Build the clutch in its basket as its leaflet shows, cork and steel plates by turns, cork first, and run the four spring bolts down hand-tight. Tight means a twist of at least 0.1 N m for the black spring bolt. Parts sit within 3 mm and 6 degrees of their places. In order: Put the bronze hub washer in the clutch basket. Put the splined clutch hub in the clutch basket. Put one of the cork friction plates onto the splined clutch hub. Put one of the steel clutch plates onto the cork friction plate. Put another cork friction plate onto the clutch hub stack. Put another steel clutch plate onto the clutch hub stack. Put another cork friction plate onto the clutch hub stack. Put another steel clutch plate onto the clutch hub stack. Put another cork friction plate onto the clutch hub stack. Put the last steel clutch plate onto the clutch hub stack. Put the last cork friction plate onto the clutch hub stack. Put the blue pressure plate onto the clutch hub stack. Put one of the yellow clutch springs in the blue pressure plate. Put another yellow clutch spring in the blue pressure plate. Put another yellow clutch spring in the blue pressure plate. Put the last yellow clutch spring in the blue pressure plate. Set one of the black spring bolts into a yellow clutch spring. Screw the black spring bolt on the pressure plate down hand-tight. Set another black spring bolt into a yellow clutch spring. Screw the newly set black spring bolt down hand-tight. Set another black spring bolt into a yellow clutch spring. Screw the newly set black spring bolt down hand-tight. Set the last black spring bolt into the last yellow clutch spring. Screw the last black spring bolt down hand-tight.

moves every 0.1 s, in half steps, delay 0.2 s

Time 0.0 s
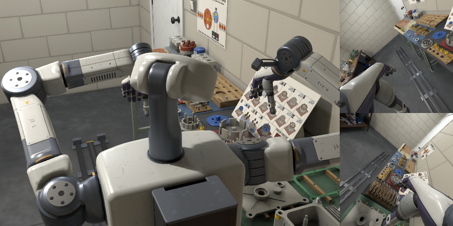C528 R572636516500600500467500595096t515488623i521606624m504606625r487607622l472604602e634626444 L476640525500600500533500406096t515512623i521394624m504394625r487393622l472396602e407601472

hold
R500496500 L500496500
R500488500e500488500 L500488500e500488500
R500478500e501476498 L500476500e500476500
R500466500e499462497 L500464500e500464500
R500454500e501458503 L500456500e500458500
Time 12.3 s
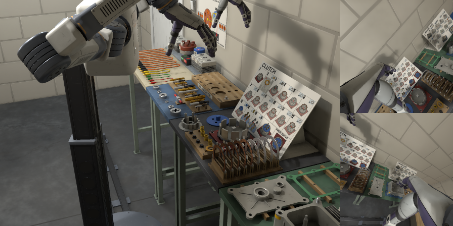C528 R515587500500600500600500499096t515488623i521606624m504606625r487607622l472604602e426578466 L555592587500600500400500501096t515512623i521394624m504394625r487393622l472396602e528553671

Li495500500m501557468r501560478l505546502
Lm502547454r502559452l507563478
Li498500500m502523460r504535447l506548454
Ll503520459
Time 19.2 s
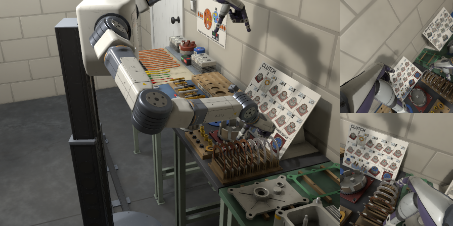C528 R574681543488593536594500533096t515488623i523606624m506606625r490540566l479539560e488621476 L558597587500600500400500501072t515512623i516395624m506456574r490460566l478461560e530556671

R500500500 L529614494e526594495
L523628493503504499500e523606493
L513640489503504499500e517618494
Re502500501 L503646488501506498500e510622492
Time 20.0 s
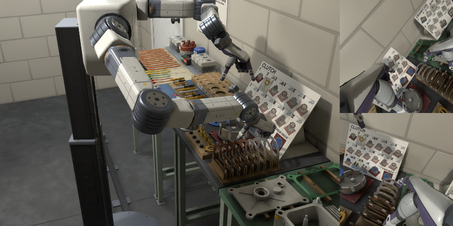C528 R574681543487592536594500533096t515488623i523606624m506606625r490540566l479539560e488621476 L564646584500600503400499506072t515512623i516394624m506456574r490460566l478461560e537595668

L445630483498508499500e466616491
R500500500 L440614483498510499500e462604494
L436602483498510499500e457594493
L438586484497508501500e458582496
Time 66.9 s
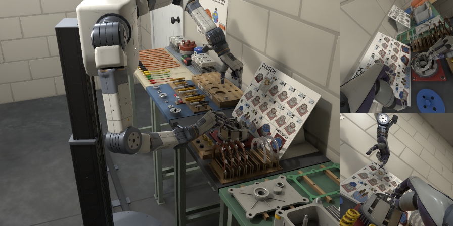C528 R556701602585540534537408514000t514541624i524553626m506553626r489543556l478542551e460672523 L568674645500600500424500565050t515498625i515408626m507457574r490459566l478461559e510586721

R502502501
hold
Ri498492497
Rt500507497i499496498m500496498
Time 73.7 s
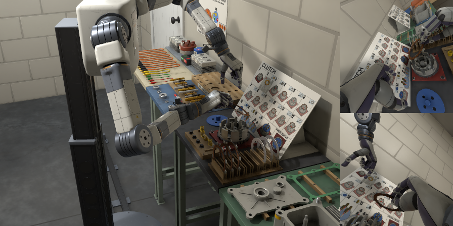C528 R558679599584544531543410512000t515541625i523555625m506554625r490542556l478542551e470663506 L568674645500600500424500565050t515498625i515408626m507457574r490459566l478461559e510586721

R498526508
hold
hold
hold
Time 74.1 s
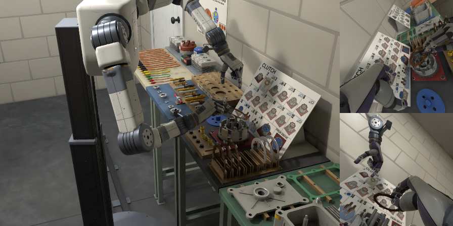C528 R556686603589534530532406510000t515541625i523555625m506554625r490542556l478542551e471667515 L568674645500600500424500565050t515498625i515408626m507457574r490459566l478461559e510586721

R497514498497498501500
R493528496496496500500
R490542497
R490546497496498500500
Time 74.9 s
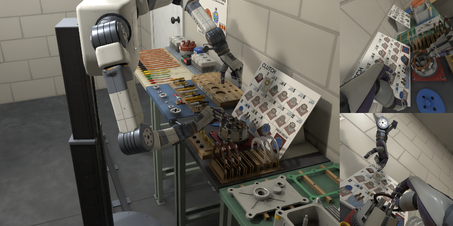C528 R554697602587538531535407515000t515541625i523555625m506554625r490542556l478542551e471667515 L568674645500600500424500565050t515498625i515408626m507457574r490459566l478461559e510586721

R492532498492500521500
R497524498495500516500t502512496i499496499m500496499r500501500
R498514499t500505499i500499500m500499500r500501500
R498510499500502504500t500499500i500501500m500501500r500499500
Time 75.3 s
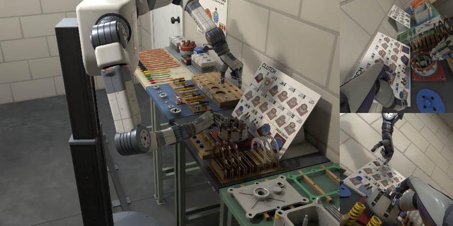C528 R552704601581551529547414519000t515540625i523555625m506554624r490542556l478542551e469667514 L568674645501600500424500565050t515498625i515408626m507457574r490459566l478461559e510586721

R497506501t500498499i500502499m500502499r500499500
R494500499499500502500t500498499i500504499m500504499
R482498494
R473496491i500502500
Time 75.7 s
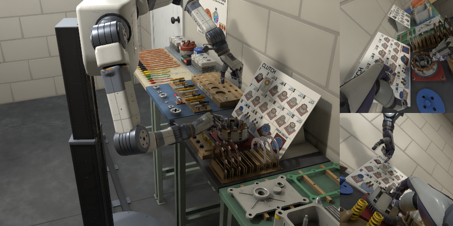C528 R552705601580553528549415519006t514536625i524557625m506557625r490542556l478542551e468667515 L568674645500600500424500565050t515498625i515408626m507457574r490459566l478461559e510586721

R476488490t500498500i500499501m500499501r500499502l500499501
R487480495i500499501m500499501r500499506l500500503
R506482501m500500501l500499504
R521492508t501500500
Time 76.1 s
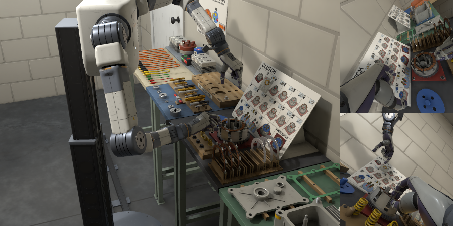C528 R547704599580553528549415520010t514534625i524559625m506559625r490541557l478541552e465667512 L568674645501600500424500565050t515498625i515408626m507457574r490459566l478461559e510586721

R523498509r500500502l501498504
R515500506r500500502
R508498502l501499503
Rr500500502
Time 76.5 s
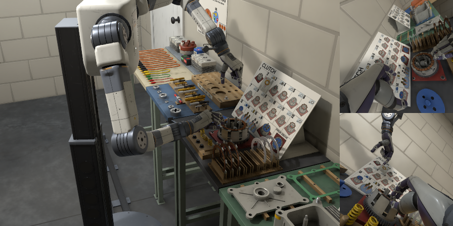C528 R550702601580553528549415520010t515534625i524559625m506559625r490541562l478540557e466667512 L568674645500600500424500565050t515498625i515408626m507457574r490459566l478461559e510586721

Rr500500502l500500502
Ri500501500l500500501
Rr500500501
R498494496499500502500
R494480490498500503500
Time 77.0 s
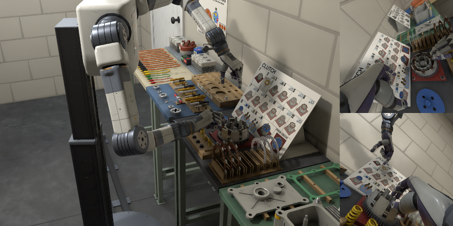C528 R551702601580553528549415520010t515534625i524559625m506559625r490541565l479539559e467667513 L568674645501600500424500565050t515498625i515408626m507457574r490459566l478461559e510586721

R503468476496500511500
R525462459491502527500
R542462446486502538500e516468446
R550464444486500543500e543458444
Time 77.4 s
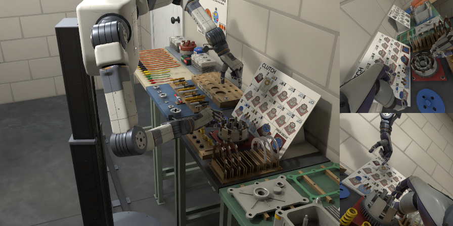C528 R551699599578556527552417521011t515534625i524560625m506559625r490541566l479539559e465666510 L568674645500600500424500565050t515498625i515408626m507457574r490459566l478461559e510586721

R553470446486500543500e568446445
R557474443484502546500e586432446
R556476440483502548500e595420450
R558478437484502551500e596412457
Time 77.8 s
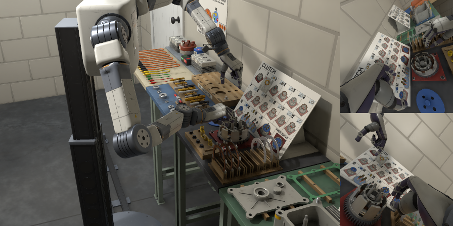C528 R559693588560577521572436527011t515534625i524560625m506559625r490541566l479539559e472658499 L568674645501600500424500565050t515498625i515408626m507457574r490459566l478461559e510586721

R556480438484502551500e589410467
R558482437484502551500
R558486437483502548500
R558490437486502543500
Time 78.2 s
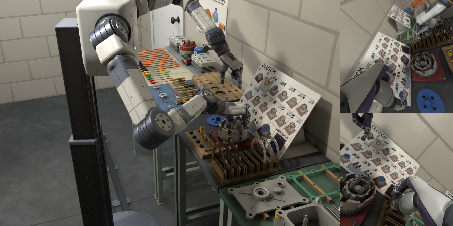C528 R570689575532594510589466531011t515534625i524560625m506559625r490541566l479539559e490642491 L568674645500600500424500565050t515498625i515408626m507457574r490459566l478461559e510586721

R553498443490502536500
R542508453494500522500
R528514468
R512512484
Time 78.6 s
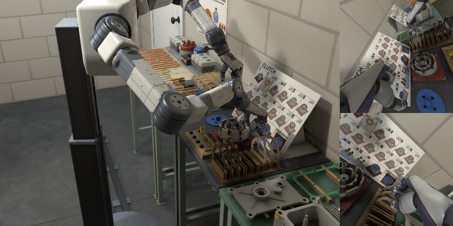C528 R580687562504600501595496532011t515534625i524560625m506559625r490541566l479539559e502629490 L568674645500600500424500565050t515498625i515408626m507457574r490459566l478461559e510586721

R503504495
hold
hold
R500506500
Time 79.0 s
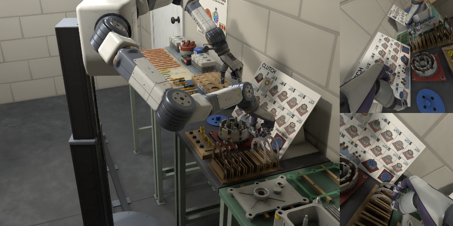C528 R583689558500600500595500532011t515534625i524560625m506559625r490541566l479539559e504628491 L568674645500600500424500565050t515498625i515408626m507457574r490459566l478461559e510586721

R502514501
R502522501
R500526500t500506500i500495500m500495500
R500526500
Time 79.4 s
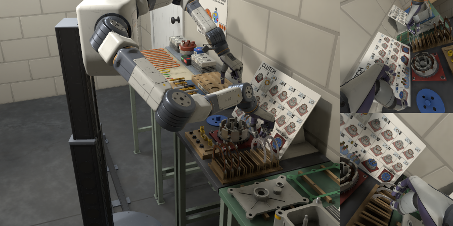C528 R584690558500600499595500532011t515534625i524560625m506559625r490541566l479539559e504628491 L568674645500600500424500565050t515498625i515408626m507457574r490459566l478461559e510586721

R500522500t500506500i500494500m500494500
R500512500t500506500i500494500m500495500
Rt500506498i499498499m500498499
Rt501511496i499496498m500496497r500500498l500500498
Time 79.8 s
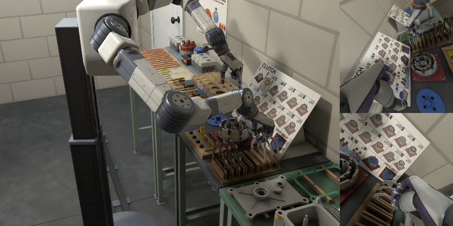C528 R584695558500600499595500532001t515539625i524555626m506555626r490541566l479539559e503630492 L568674645500600500424500565050t515498625i515408626m507457574r490459566l478461559e510586721

Rt502516493i498494497m499494496r500500497l501500497
hold
R500488500i498492497m499492497r499500497l501501497
R500470500t501514495m500492496r499500497
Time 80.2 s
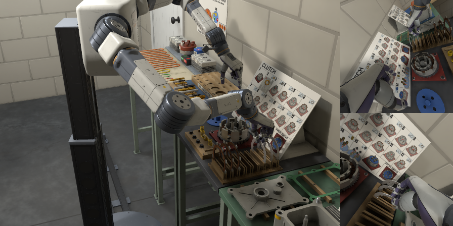C528 R584696558500600499595500532000t515541624i524554626m506554625r491541564l479539558e503630492 L568674645500600500424500565050t515498625i515408626m507457574r490459566l478461559e510586721

R499446506l500500498e508476491
R494428518r500501497l500500498e514470492
R485422540e516476500
R475426569502500497500r500501497l500501498e520490514
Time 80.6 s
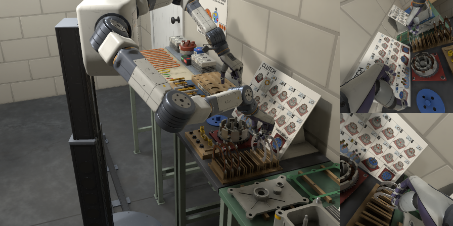C528 R584691558500600500595500532000t515541624i523553625m506553625r490541561l479540555e504628491 L568674645500600500424500565050t515498625i515408626m507457574r490459566l478461559e510586721

R466436584506500485500e513506517
R460452583511500469500
R454466573515500455500r500501498l500501498
R448474567518500450500
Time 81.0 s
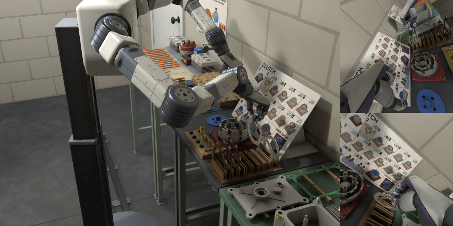C528 R580676570504600501595496532000t515541624i523553625m507553625r490541558l478541553e507626492 L568674645500600500424500565050t515498625i515408626m507457574r490459566l478461559e510586721

R446484563520500447500
R445492561521500445500
R447502557519500444500e430582524
R448512553518500446500e424580529
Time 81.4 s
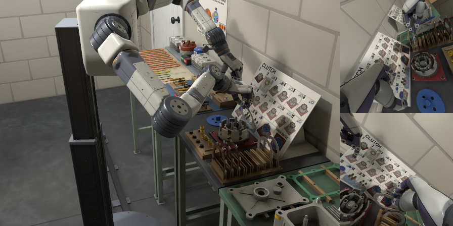C528 R571670584536593512588463530000t515541624i523553625m507553625r490542556l478542551e500637494 L568674645500600500424500565050t515498625i515408626m507457574r490459566l478461559e510586721

R451522548518500446500e420578536
R457534542518500446500e422572542
R467544536517500447500e436560546
R473560533517500447500e458550552
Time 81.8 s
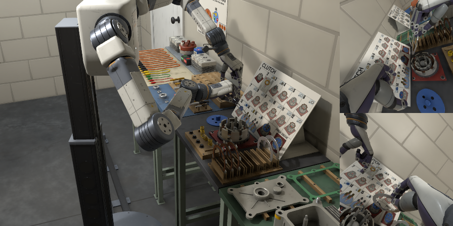C528 R563670595566571523568430522000t515541624i523553625m507553625r490542556l478542551e485652499 L568674645500600500424500565050t515498625i515408626m507457574r490459566l478461559e510586722

R481568528515498455500e481538552
R487568522509496468500
R493552512506498482500
R497530505
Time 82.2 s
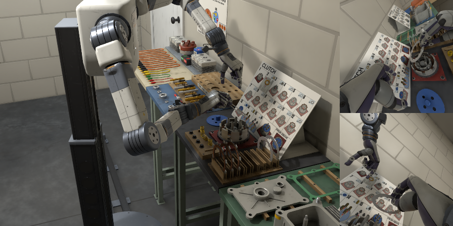C528 R558680601586542529540409513000t515541624i523553625m507553625r490542556l478542551e477662509 L568674645501600500424500565050t515498625i515408626m507457574r490459566l478461559e510586721

hold
hold
hold
hold
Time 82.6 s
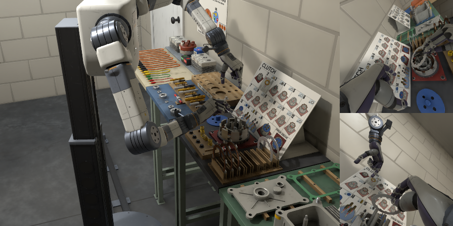C528 R557686603589534531533406510000t515541624i523553625m507553625r490542556l478542551e477665513 L568674645500600500424500565050t515498625i515408626m507457574r490459566l478461559e510586721

hold
R501500498
hold
R501500498
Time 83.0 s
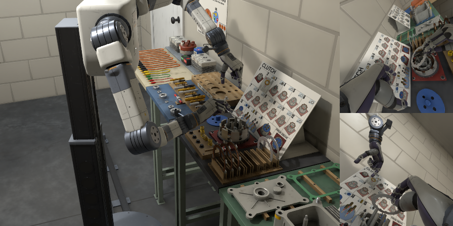C528 R557686603589535531533406511000t515541624i523553625m507553625r490542556l478542551e477665513 L568674645500600500424500565050t515498625i515408626m507457574r490459566l478461559e510586721

hold
hold
hold
R498514499498498499500
R497528501497498498500
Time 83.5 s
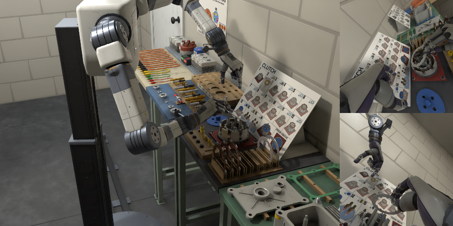C528 R557686603589535531533406511000t515541624i523553625m507553625r490542556l478542551e477664513 L568674645500600500424500565050t515498625i515408626m507457574r490459566l478461559e510586721

R497540501497498498500
R497542501497498498500
R494540499497498501500
R490534497498500503500
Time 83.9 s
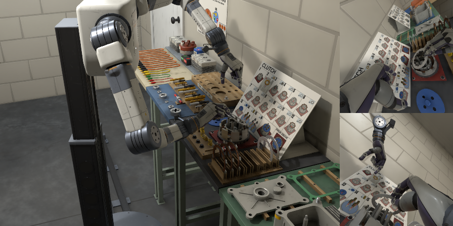C528 R557692603589534531532406513000t515541624i523553625m507553625r490542556l478542551e477665514 L568674645500600500424500565050t515498625i515408626m507457574r490459566l478461559e510586721

R490530497499500506500
R494526499497500510500
R500522500497500510500
R502516501
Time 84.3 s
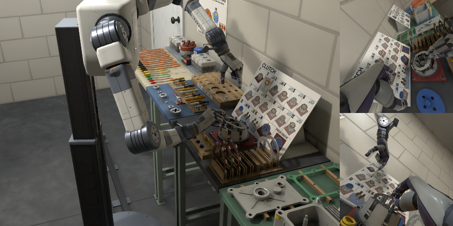C528 R555699602588537531534407514000t515541624i523553625m507553625r490542556l478542551e477666516 L568674645500600500424500565050t515498625i515408626m507457574r490459566l478461559e510586721

R502510501498500503500
hold
R501500498t503515494i499494497m499494497r500501500
hold
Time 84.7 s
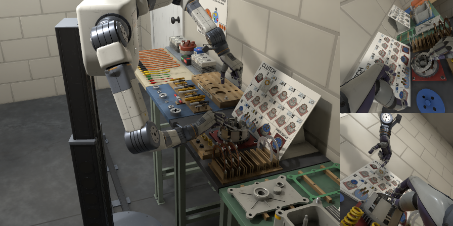C528 R555702603586541531537409516000t515541624i523553625m507553625r490542556l478542551e476666516 L568674645500600500424500565050t515498625i515408626m507457574r490459566l478461559e510586721

hold
Rt501507498i499497499m500497499
R500500500503500499500t499500500i499500500m501500500r500499500
R498500499t500498500i500502500m500502500
R492500498500500500500t500496500i500504500m500504500
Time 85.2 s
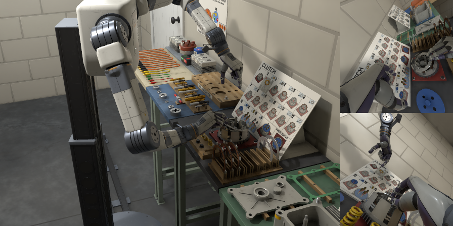C528 R555702602586541531538409516000t515540624i524554625m506553625r490543556l478542551e476666516 L568674645500600500424500565050t515498625i515408626m507457574r490459566l478461559e510586721

R479492492t500495500i500506500m500506500r500499502l500499501
R469482486499500502500t500495500i500504500m500504500r500499506l501498505
R475466471499498509500r500499505l500499504
R491454460499496521500t500499499l501498504
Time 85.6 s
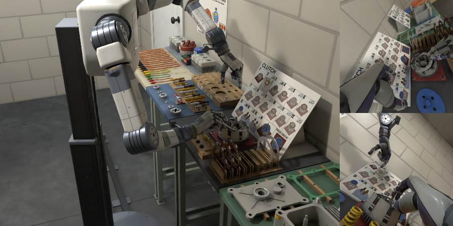C528 R553701601586541531538409516008t515535625i523558625m507558625r490542557l478541551e475666515 L568674645500600500424500565050t515498625i515408626m507457574r490459566l478461559e510586721

R508454444498494534500r500500502l500499504
R514460434498494543500t500501500l501499504
R518466427498492546500r500500502l500501503e504432411
R519470425499492548500r500500502l500500502e518420415
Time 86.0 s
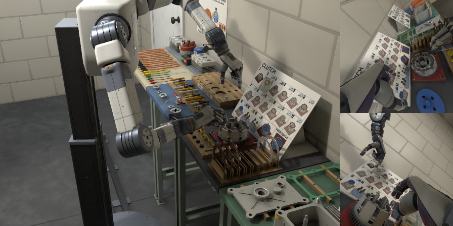C528 R551693593577555532552417518010t515534624i523559625m506559625r490541562l478539557e472661503 L568674645501600500424500565050t515498625i515408626m507457574r490459566l478461559e510586722

R520474423499492548500l500500501e527410419
R519478425499492548500r500500502
R522480424498492550500
R521482426498492550500
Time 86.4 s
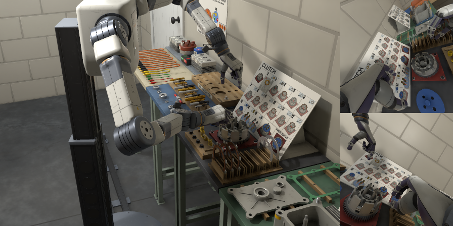C528 R554689578554577535575437522010t515535624i524559625m506559625r490541564l478539560e474646486 L568674645500600500424500565050t515498625i515408626m507457574r490459566l478461559e510586721

R521484426499492548500r500499501
R518486427499492548500
R516490435500494542500
R515492444499496537500
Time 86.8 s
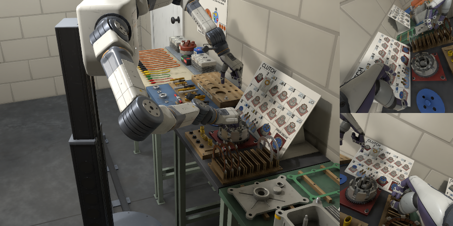C528 R557686563524590537590465527010t515535624i524559625m506559625r490540566l478539560e480625474 L568674645500600500424500565050t515498625i515408626m507457574r490459566l478461559e510586721

R514496450498496534500
R513498454499496530500e546410504
R511502458500496523500e545416510
R508506463500496519500e547424519 L500500500
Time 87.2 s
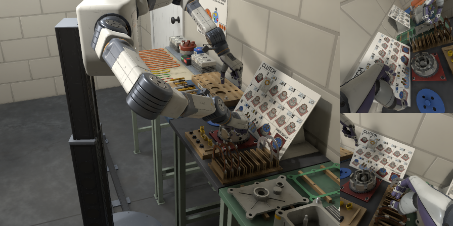C528 R559685552500593537594488530010t515535624i524559625m506559625r490540566l478539560e487607471 L568674645500600500424500565050t515498625i515408626m507457574r490459566l478461559e510586721

R507506465500498516500e556414531 Le498498499
R508510467498500511500e557418536
R508520470e533454527 Le499504502
R502522480e482532487 Le501504503
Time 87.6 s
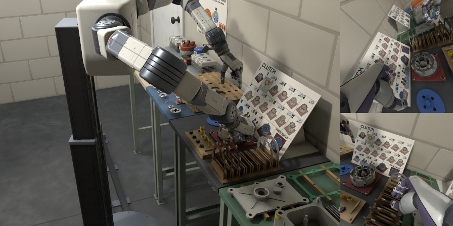C528 R560686545488592537595499533010t515535624i524559625m506559625r490540566l478539560e497591474 L568674645501600500424500565050t515498625i515408626m507457574r490459566l478461559e511586721

R498518487
hold
hold
hold
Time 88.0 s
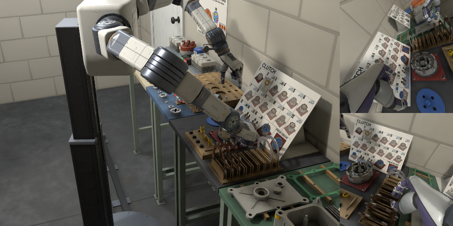C528 R561689542487592536595500532010t515535624i524559625m506559625r490540566l478539560e497591475 L568674645500600500424500565050t515498625i515408626m507457574r490459566l478461559e510586722

hold
hold
hold
R498498499
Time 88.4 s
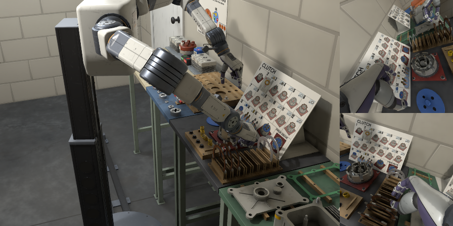C528 R561689542487592536595500532010t515535624i524559625m506559625r490540566l478539560e497592474 L568674645500600500424500565050t515498625i515408626m507457574r490459566l478461559e510586722

hold
hold
hold
R500506504
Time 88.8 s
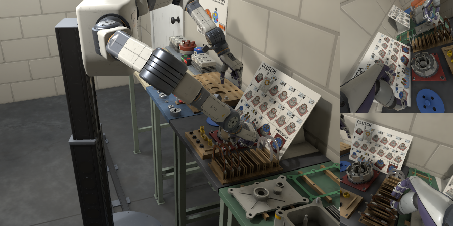C528 R560689541487592536595500532010t515535624i524559625m506559625r490540566l478539560e497591474 L568674645501600500424500565050t515498625i515408626m507457574r490459566l478461559e510586722

R497514505e503512502 Le502500501
R496522507e505520503 Le502500501
R498526508t500505500i500496500m500495500e502524504 Le502500501
R498522511e501524505
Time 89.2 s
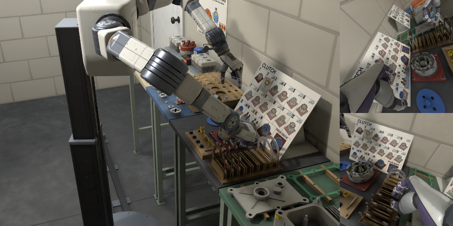C528 R560690542487592536595500532010t515535624i524559625m506559625r490540566l478539560e497592475 L568674645501600500424500565050t515498625i515408626m507457574r490459566l478461559e510586722

R497520510t500505500i500496500m500495500e499524502
Rt500505500i500496500m500495500e499516502
Rt500500499i500496500m499500500e498506499
Rt500500499i500495500m500501499e498502499
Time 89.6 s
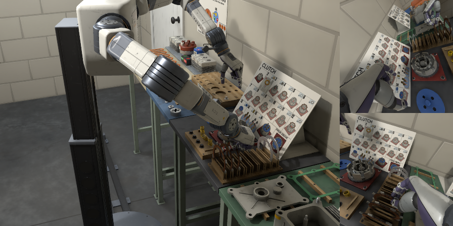C528 R559695544487592536595501532002t515538625i524555625m506555626r490540566l478539560e498597475 L568674645500600500424500565050t515498625i515408626m507457574r490459566l478461559e510586721

Rt500508497i499499499m500497498
Rt501515496i499497498m500494498r500500498l501501498
Rt502519494i498496497m499492497r500500497
Rt502516495i499494498l501500497
